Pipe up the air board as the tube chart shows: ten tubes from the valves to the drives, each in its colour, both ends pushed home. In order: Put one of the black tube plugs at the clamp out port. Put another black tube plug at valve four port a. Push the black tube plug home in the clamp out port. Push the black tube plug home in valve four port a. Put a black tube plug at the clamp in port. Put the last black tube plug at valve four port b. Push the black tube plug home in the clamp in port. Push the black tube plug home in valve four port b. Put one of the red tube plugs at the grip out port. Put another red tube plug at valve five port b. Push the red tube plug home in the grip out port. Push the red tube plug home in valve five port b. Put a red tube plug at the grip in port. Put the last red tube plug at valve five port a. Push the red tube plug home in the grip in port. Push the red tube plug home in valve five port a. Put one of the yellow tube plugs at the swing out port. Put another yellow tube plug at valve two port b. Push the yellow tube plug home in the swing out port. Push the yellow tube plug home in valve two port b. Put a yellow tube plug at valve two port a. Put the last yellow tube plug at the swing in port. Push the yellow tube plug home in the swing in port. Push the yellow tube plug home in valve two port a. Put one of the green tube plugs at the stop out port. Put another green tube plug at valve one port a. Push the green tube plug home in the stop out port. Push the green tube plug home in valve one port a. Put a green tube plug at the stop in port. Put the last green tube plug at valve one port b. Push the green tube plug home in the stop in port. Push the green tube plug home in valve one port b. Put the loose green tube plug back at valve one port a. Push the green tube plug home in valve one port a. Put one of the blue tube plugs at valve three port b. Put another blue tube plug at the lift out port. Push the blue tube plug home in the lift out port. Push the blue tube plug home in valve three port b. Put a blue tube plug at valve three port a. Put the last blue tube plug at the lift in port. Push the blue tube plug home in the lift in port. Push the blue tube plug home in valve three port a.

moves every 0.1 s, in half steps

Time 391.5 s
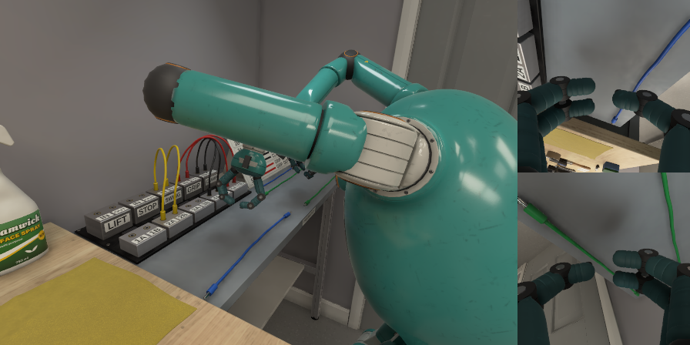C518 R544576488523592533454480587017t500483630i512517631m488516631e575487512 L489576419473592471595520474016t500517629i512484631m488484631e467504372

B492500424
B492500428
B493501435
B494501443
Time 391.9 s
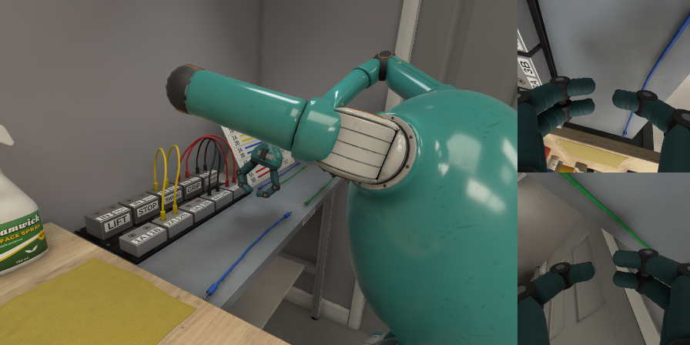C518 R567576494529592527474480594017t500483630i512517631m488516631e604487511 L499576438467592477587520455016t500517629i512484631m488484631e467504397

B495500452
B496500463
B497500474
B499500486
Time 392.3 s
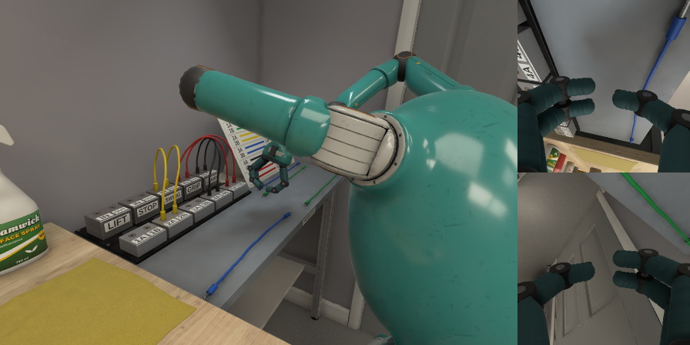C518 R579576495532592524483480597017t500483630i512517631m488516631e619487508 L506576446465592481582520447016t500517629i512484631m488484631e470504411

hold
hold
hold
hold
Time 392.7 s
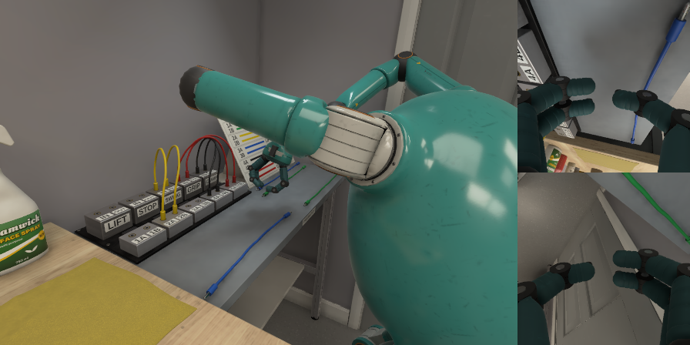C518 R579576495532592524483480597017t500483630i512517631m488516631e619487508 L505576446465592481582520447016t500517629i512484631m488484631e470504412

hold
R503502514500496500500 L510502507500496500500
R504504533501492499500 L523504514499492501500
R509506559503486497500 L540506525497484503500
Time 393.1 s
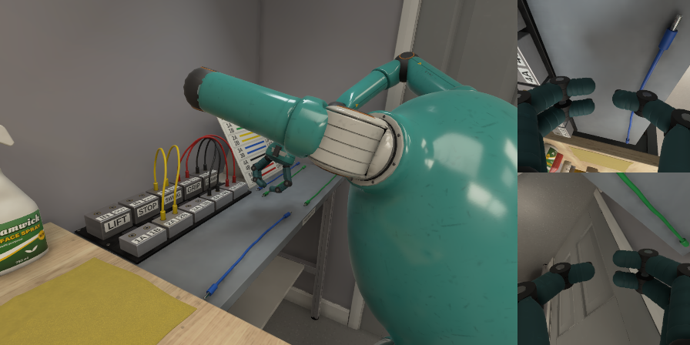C518 R579576500531591526479480596017t500483630i512517631m488516631e621487508 L509576448465591479584520450016t500517629i512484631m488484631e472504414

R513506583504480496500 L557508536496478504500
R518510605504476496500 L575512546496472504500e570500580
R519512617506472494500 L588514553494468506500e585494584
R521510624507470496500 L592514557494464506500e592506580
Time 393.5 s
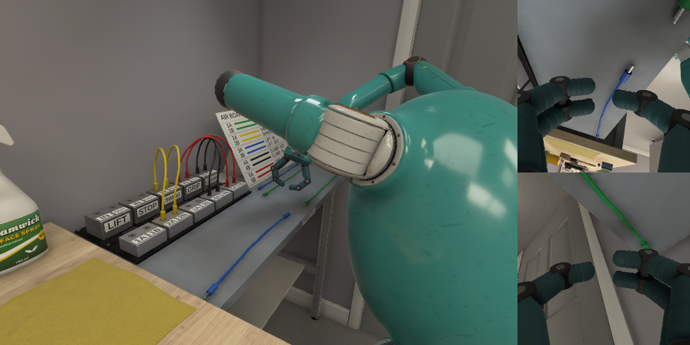C518 R583578523529589535461478589017t500483630i512516631m488516631e629490511 L525579459468589467592522469016t500517629i512484631m488484631e486505431

R519512623507470496500 L589518555494466506500e588522567
R516516612507472496500 L575522546496470504500
R513522595506474494500 L560528536497476503500
R509526568504482496500 L540528525499484501500
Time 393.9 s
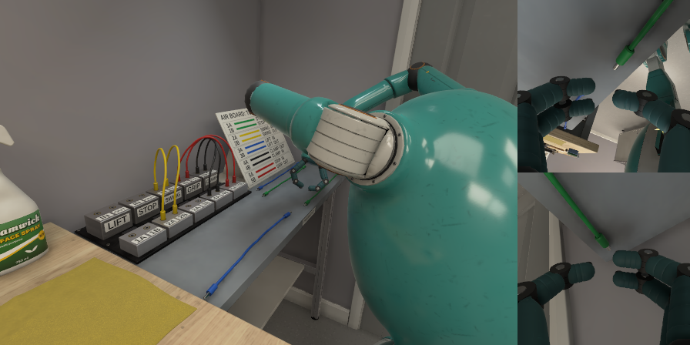C518 R587582546524587543444476579017t500483630i512516631m488516631e636494512 L541584468472586458596525488016t500517629i512484631m488484631e503511443

R506526542504488499500 L526524517500490500500
R502522521 L513520507
R501518507 L504516501
R500510500
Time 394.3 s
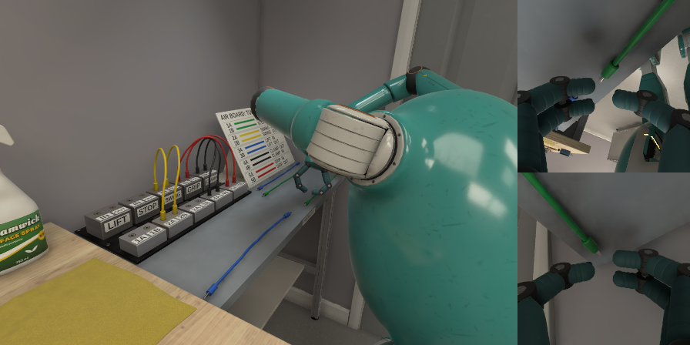C518 R587587550523586545441475577017t500483630i512516631m488516631e636497513 L543588469474586457596525491016t500517629i512484631m488484631e507515445

L499502499500500500500
L500500500
hold
R500502500
R503508497 L499506499500502500500
R506514497 L500514497
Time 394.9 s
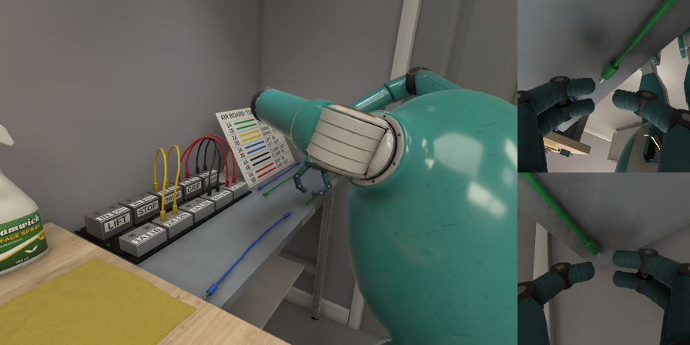C518 R587587550523586545441475577017t500483630i512516631m488516631e636498514 L543588469474586457596525491016t500517629i512484631m488484631e507515445

R511524497 L500524497500504500500
R513530496 L500530497500504500500
R510528496e497508503 L500528497
R504524499e493506501 L501522499
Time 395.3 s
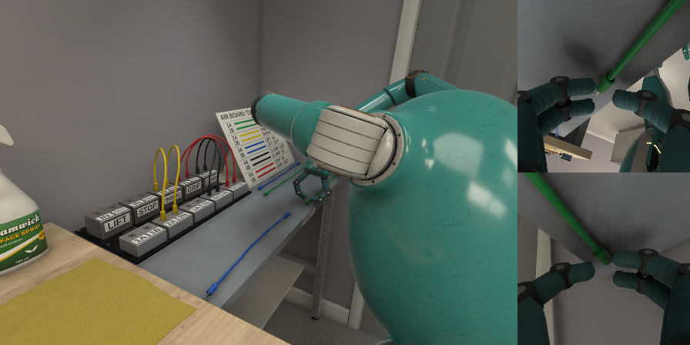C518 R590593549523586545441475577017t500483630i512516631m488516631e636500514 L543594469473586458596525488016t500517629i512484631m488484631e507518446

R500516500 L501516499
R500506500 L500508500
hold
R500500500
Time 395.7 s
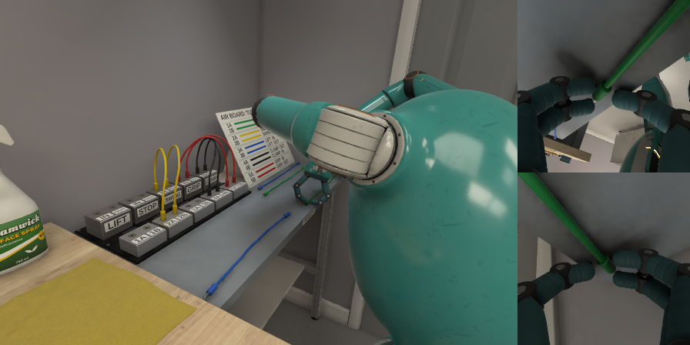C518 R590595549523586545441475577016t500483630i512516631m488516631e635501514 L543596468473586458596525488015t500517629i512484631m488484631e507520446

hold
Lt500501501
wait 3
R500504503 L499504501
R501506501t500503500i500495500m500495500 L499506501t500497501i500505500m500504500
R500506500t500503500 Lt500496501m500505500
Ri500495500m500495500 Li500505500m500505500
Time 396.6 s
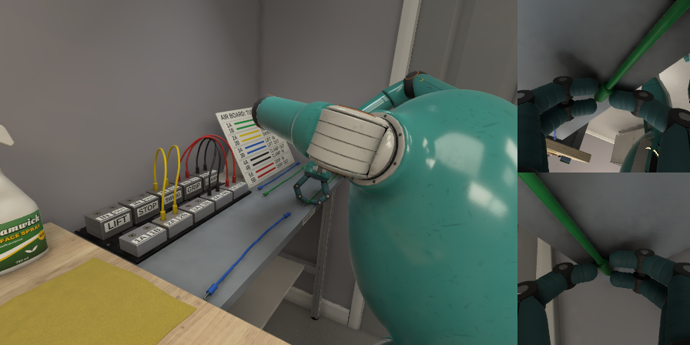C518 R590596549523586546441475577010t500486629i512513631m488513631e635501514 L543596469473586458596524488009t500513629i512487631m488486631e507520446

Rt500503501i500494500m500501500 Lt500500501i500505500m500499500
Rt500498501 Lt500503500i500505500
Ri500495499 L500504500500502500500t500502500i500501500m500501499
Rt500502498i500498498m500496498 Lt500495497i500504498m500507497
